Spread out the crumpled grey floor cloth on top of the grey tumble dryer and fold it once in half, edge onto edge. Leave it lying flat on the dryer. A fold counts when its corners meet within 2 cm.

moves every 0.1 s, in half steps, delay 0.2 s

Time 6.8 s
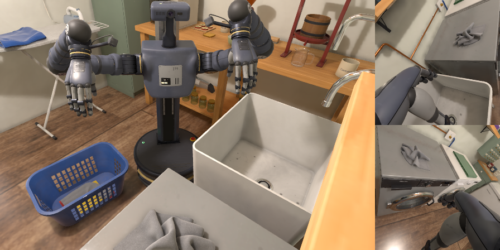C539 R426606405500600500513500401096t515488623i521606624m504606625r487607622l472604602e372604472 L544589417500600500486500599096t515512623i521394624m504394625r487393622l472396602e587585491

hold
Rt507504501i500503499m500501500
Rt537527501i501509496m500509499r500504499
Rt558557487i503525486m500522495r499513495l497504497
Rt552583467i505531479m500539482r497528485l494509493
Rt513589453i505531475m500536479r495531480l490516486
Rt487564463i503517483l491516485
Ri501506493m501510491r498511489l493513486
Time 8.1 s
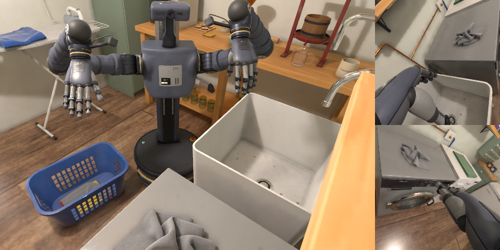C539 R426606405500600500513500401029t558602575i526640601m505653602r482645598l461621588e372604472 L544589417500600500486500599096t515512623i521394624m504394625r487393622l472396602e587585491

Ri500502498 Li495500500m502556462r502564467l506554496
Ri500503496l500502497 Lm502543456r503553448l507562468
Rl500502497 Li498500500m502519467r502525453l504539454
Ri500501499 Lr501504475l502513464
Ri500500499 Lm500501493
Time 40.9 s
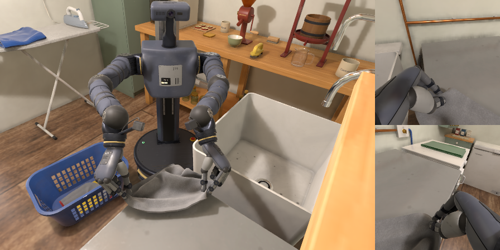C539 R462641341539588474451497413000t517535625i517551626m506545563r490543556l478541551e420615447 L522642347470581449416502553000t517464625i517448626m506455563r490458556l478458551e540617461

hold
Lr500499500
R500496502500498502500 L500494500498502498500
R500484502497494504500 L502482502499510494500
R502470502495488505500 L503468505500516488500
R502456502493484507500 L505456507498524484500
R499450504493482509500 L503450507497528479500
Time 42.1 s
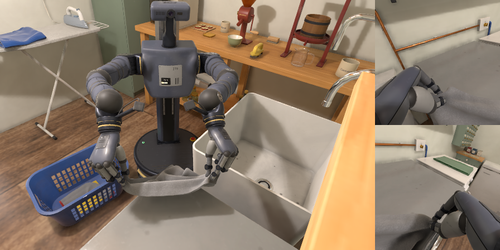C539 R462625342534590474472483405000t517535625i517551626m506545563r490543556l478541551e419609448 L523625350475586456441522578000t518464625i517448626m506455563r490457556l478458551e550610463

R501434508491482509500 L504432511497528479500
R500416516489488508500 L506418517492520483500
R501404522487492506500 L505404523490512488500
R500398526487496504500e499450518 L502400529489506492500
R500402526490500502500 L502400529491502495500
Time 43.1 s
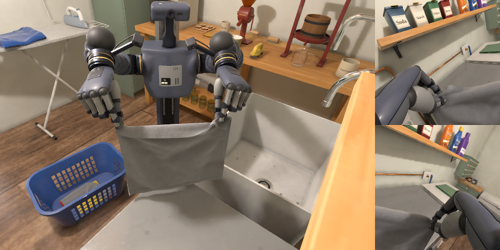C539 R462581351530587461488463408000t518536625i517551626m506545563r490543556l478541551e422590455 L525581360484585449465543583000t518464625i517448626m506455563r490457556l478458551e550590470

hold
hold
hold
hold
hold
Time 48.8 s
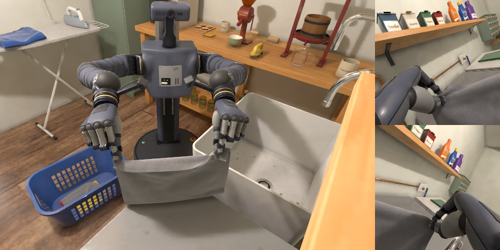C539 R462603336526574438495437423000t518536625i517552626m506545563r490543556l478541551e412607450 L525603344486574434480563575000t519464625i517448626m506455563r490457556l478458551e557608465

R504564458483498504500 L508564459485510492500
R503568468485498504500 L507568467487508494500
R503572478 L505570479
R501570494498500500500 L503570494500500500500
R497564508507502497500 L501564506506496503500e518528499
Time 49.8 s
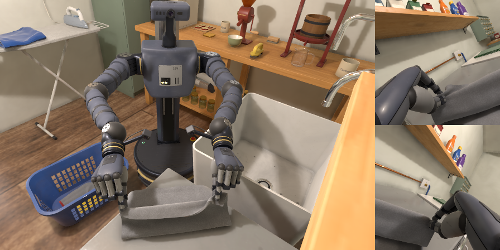C539 R463634329525572436495435425000t518536625i517552626m506545563r490543556l478541551e411623447 L526634337486572432482565573000t519463625i517448626m506455563r490457556l478458551e558625463

R494528529525504494500 L496526528521488511500
R494524523521502495500 L496522524519490509500
R497516518515502496500 L499516518515492506500
R498508512 L499508510
R499504506504500501500
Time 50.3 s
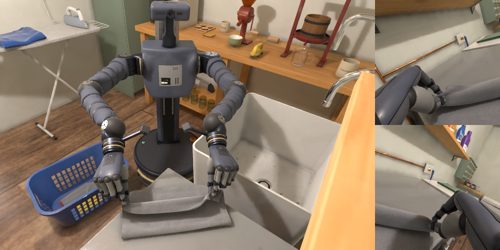C539 R462641336528582450489451414000t518536625i517551626m506545563r490543556l478541551e407623449 L525641345486582445468549581000t519464625i517448626m506455563r490457556l478458551e560625463

L502500500500500500500
L502500500
hold
L500500502
R496508512 L498508512
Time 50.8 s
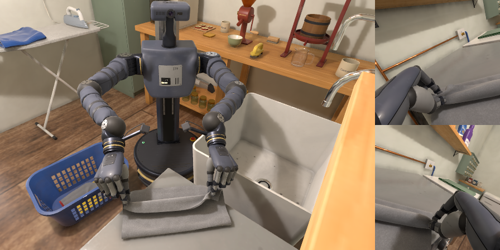C539 R462642337528583452489453412000t518536625i517551626m506545563r490543556l478541551e407623449 L525642346486583446466547581000t519464625i517448626m506455563r490457556l478458551e560625463

R494518523 L498520524
R494522529 L498524530
R496522528 L498520526e531504511
R497514518 L498512516e515498506
R497506508500500500500 Le506498503
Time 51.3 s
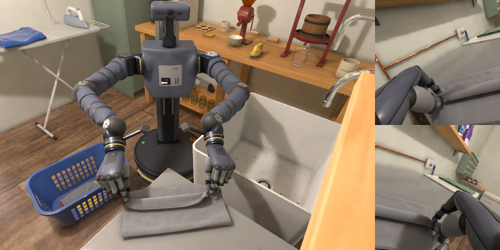C539 R462646343528583452489453412000t518536625i517551626m506545563r490543556l478541551e400625450 L525646351486583446466547581000t519464625i517448626m506455563r490457556l478458551e567628465

R498500502 L500500502
hold
hold
Rt499518493i503483493m500500502r500500501l500500501 L502498500t498483493i502516493m500500502r500501501l501501501
Rt498502498i500502499m500499506r500497503l501498503 Lt497499498i499498499m500501506r500502503l501502503
Rt497488499i498517500m500497509r500498506l501498505 Lt497513500i498480501m500501510r501503507l501503506
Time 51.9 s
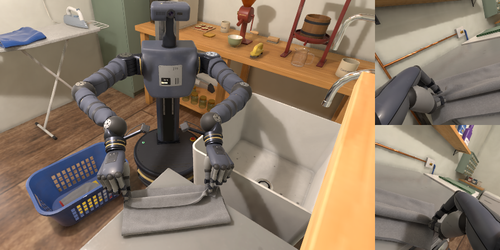C539 R461647343528583452489453412000t518536625i517551626m506545563r490543556l478541551e399626451 L524647352486583446466547581000t519464625i517448626m506455563r490457556l478458551e567628466

Rt497484499i498523500m500499508r500498509l501498507 Lt496516500i498476501r500502508l500501505
Rt497483500i498522499m500500503 Lt497517500i499480499l500501503
Rt499492500i499510499m500500502 Lt499508500i500493499m500500502r500499503l500500502
Rt500498500i500501500m500500502l500500502 Lt500502500i500500499r500500502
Rl500500501 Li500502500r500500501l500500502
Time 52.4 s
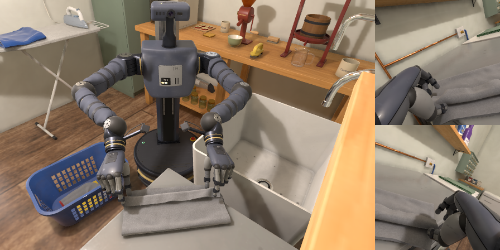C539 R461647343528583452489453412025t515519624i515575625m506543572r490540566l479539559e399626451 L525647352486583446466547581025t515481624i515425625m506456573r490460565l478461557e567628466

Lt500499500
Rt500501500
Ll501500501
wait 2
R493486509 L504486511
R485470518 L509470522502500500500
R482458524510498500500e480466509 L512456528510502503500
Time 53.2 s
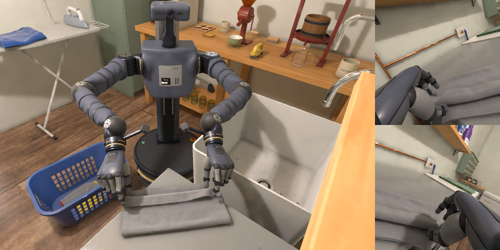C539 R461646344528583452489453412023t515521624i515573626m506543574r490540566l479539560e399625451 L525646352486583446466547582023t515480624i515426625m506456574r490460566l479461560e568627466

R485458522522494499500 L508456526521506507500
R490466513531492499500 L506468515529508510500
R497478506533490499500 L499480506530510513500
R502484502533490499500 L495486503531510511500
R502486502531490499500 L498486502529510510500
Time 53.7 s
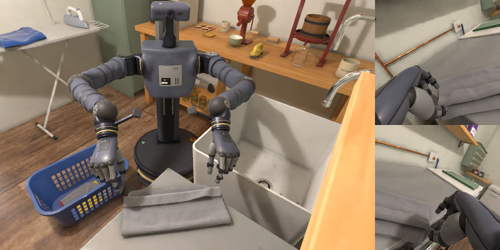C539 R458637349531590471493471404023t515521624i515573626m506543574r490540566l479539560e399617452 L526637358477590463468529590023t515480624i515427625m506456574r490460566l479461560e569620467

R504488503525492498500 L498486502523508509500
R502492502518494499500 L500492502517506507500
R502496500510496500500 L500496502
hold
hold
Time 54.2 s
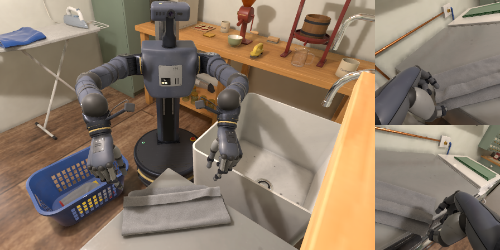C539 R458635350534594492500491400023t515521624i515573626m506543574r490540566l479539560e409614449 L525635359469593483473509596023t515480624i515427625m506456574r490460566l479461560e560616464

L500500500500500500500
R498500500
L500500500
hold
R505502497498502500500t500506500i500493500 L499502496498500500500t500493500i500507500
R518506487493502495500t500511500i500488500 L494506483490498500500t500488500i500512500
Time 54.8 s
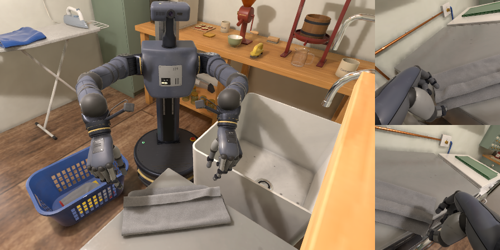C539 R458635350534594492500491400023t515521624i515573626m506543574r490540566l479539560e409614449 L525635359469594483473509596023t515480624i515427625m506456574r490460566l479461560e560616464

R534512473487502492500t500511500 L489510466479496503500t500494500i500507500
R549518459481504489500t500505499i500494498 L483516451471496504500t501493498i501507498r500500499l500500499
R556520452478506487500t500499500i500497499 L480522442465494503500t500497500i500503500r500499500l500500501
R556524452476508484500t500500499i500496499 L478524442463494505500t501494499i501507499r500500499l500500499
R549528457478506487500t501509498i502490498m500500498r500500498l500500498 L481526449467496503500t501489497i502513496m500500497r500500497l500500498
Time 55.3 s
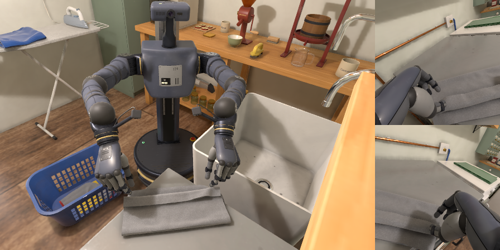C539 R468638341541589479495479402006t515531624i516561624m506543574r490540566l479539560e416618447 L522638349468588464470527591007t515469623i516438625m506456574r490460566l479461559e557621463

R538536465483504491500t502517495i503483494m500500497r500500497 L486534459473496502500t500499500i499500500m500500501r500500501l501500500
R522538477489504494500t500498501i500503501m500500501r500500501l500500501 L492540474484498502500t500497499i500503499m500501500r500500501l501500500
R509534491496502497500t500497502i499505502m500500502r500500501l500500501 L497536491t499506502i498492503m500500502l500500502
R499526506502500498500t499494502i498510503r500500502e490508500 L499524506504500503500t500499500i500501500l499500500e506506501
R498510516509500497500e479496503 L498512516513500506500t499504502i499495502l500500501e510492500
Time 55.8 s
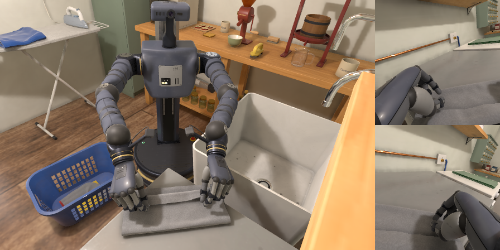C539 R477647333546582467490468406000t516535623i517556624m506543574r490540566l479539559e425625446 L519647339467578447467543584000t516464623i516443624m506457574r490460566l479461559e551629462

R495502521512500498500 L497502520519500507500
R496500524512500500500 L499500522521500507500
R496500528512500500500 L500500526519500509500t500501500i500499500
R495500534512500500500 L497500532519500509500
R492500541512500500500 L496500540517500507500
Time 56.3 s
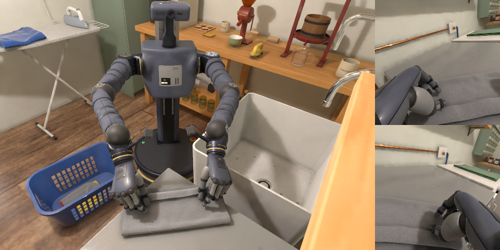C539 R476649339547584474489477403004t515533624i515561625m506543574r490540566l478539559e419624446 L518649345462583459465528589005t515468625i515439626m506456574r490460566l479461560e554627462

R490500551508500499500 L493498549512500504500
R492492551504500499500 L493492549508500503500
R494474540 L494476540
R497460522e481474507 L497460522
R499454504 L499454506
